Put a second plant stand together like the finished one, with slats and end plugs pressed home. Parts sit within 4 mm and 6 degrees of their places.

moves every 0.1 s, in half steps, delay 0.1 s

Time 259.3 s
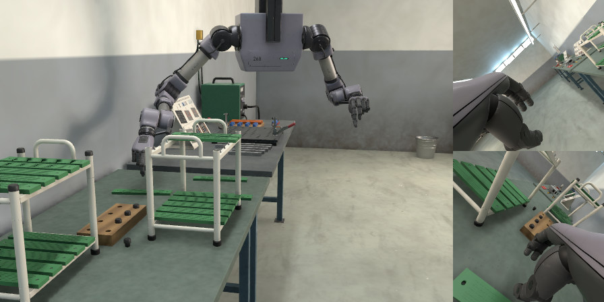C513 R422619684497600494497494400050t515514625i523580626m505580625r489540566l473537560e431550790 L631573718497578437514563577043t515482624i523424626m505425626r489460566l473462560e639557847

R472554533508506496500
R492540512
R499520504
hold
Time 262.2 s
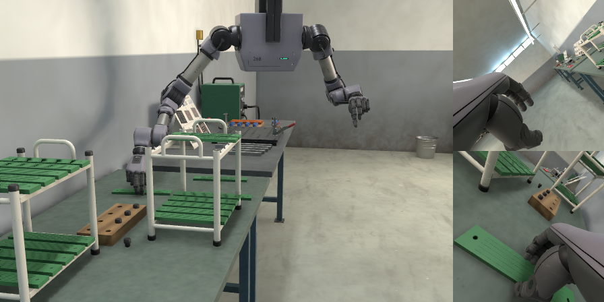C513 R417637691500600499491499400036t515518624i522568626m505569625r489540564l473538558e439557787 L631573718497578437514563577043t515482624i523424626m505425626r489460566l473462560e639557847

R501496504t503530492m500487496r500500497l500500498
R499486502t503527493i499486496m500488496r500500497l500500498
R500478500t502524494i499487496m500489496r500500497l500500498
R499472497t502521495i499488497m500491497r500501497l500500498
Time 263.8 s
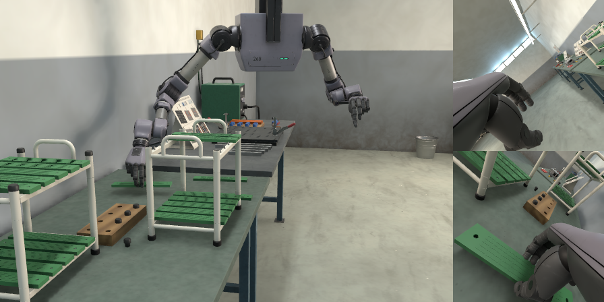C513 R417628690500600500486500401036t515517624i522568625m505569625r488543555l472540551e434553790 L631573718497578437514563577043t515482624i523424626m505425626r489460566l473462560e639557847

R485464474501534503500
R484460472501538503500t503526494m500489496
R485460470499538502500
R486462472499536502500t503525494i499487496
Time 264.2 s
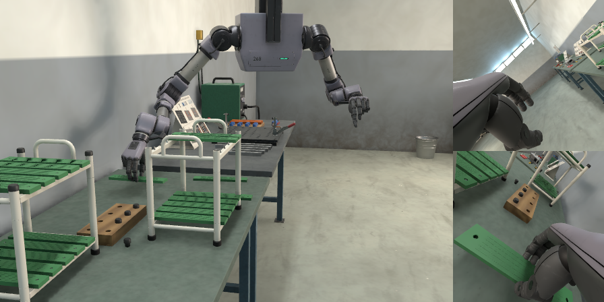C513 R414620684499600500462500408036t515517624i522568625m505569625r488543555l472540551e435554786 L631573718497578437514563577043t515482624i523424626m505425626r489460566l473462560e639557847

R486462472500536500500
R484462472502536501500
R484462472501536503500
R486462472501536503500
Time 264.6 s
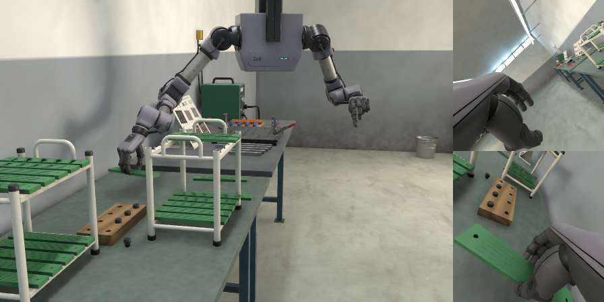C513 R410612678499600501439500421036t515517624i522568625m505569625r488543555l472540551e438556778 L631573718497578437514563577043t515482624i523424626m505425626r489460566l473462560e639557847

R486462472499536502500
R484462472499536502500
R485466474501532503500
R493478483502520501500
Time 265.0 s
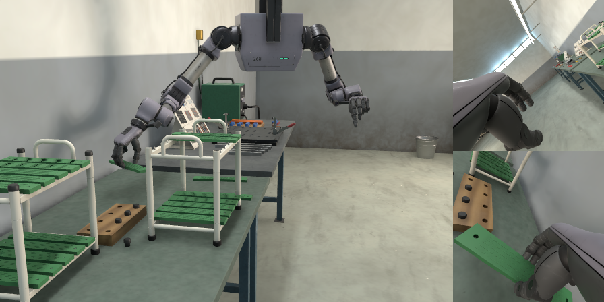C513 R407604673498600501420499440036t515517624i522568625m505569625r488543555l472540551e443557767 L631573718497578437514563577043t515482624i523424626m505425626r489460566l473462560e639557847

hold
hold
hold
R500498500499500502500
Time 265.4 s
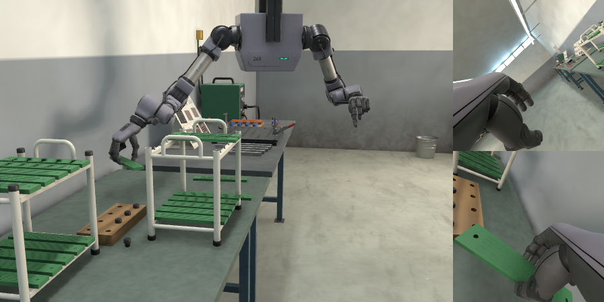C513 R406602671498600502417499444036t515517624i522568625m505569625r488543555l472540551e443557766 L631573718497578437514563577043t515482624i523424626m505425626r489460566l473462560e639557847

R500492500t503526494e500494500 L500494500e500494500
R500482500e500482500 L500482500e500482500
R500470500e500468500 L500468500e500468500
R500458500e498458499 L500458500e502460501
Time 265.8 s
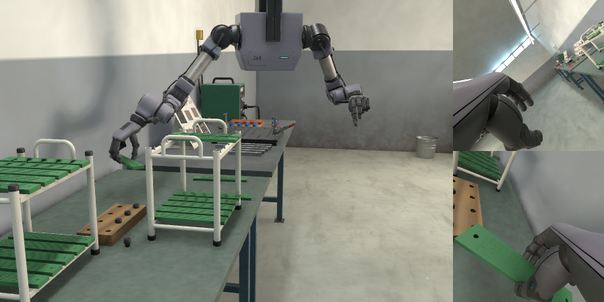C513 R406600671497600501417498444036t515517624i522568625m505569625r488543555l472540551e443554766 L631570718497578437514563577043t515482624i523424626m505425626r489460566l473462560e639554847

R500448500e496452501 L500448500e508452501
R500446500e496452501 L500446500e509452499
R500452500e498454499 L500452500e504454499
R500456500e498456499 L500456500e500456500
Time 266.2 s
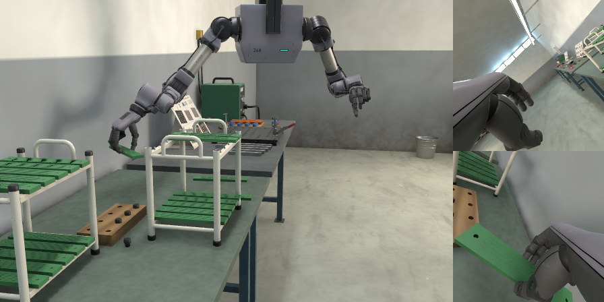C513 R407589671497600501417498444036t515517624i522568625m505569625r488543555l472540551e443544766 L631560718497578437514562577043t515482624i523424626m505425626r489460566l473462560e640543847

R500458500e500456500 L500458500e500458500
R500456500e498456499 L500456500e500458500
R498456499e498458499 L500458500e500458500
R498456499e498456499 L500458500e500458500
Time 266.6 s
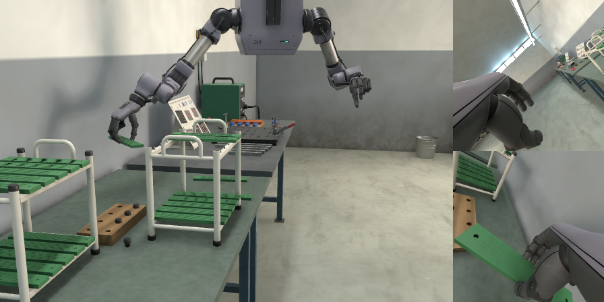C513 R407580671497600501417498444036t515517624i522568625m505569625r488543555l472540551e443535766 L631551718497578437514562577043t515482624i523424626m505425626r489460566l473462560e640534847

R500460500e501458498 L500460500e498460499
R500462500e503458499 L500460500e496460499
R500458500e500458500 L500458500e498458499
R501456498e500458500 L500458500e500458500
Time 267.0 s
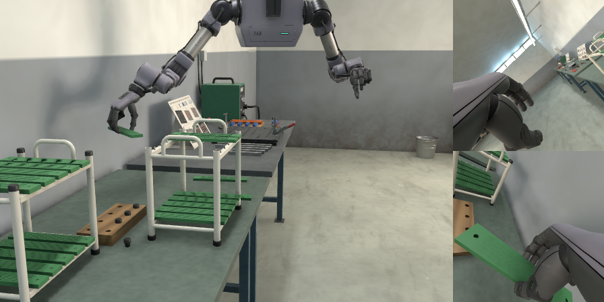C513 R406571671497600501417498444036t515517624i522568625m505569625r488543555l472540551e443526766 L631542718497578437514562577043t515482624i523424626m505425626r489460566l473462560e640526847

R500458500e500458500 L500460500e500458500
R500464500e503458499 L500464500e494460500
R500476500e504466499 L500476500e489468501
L500488500
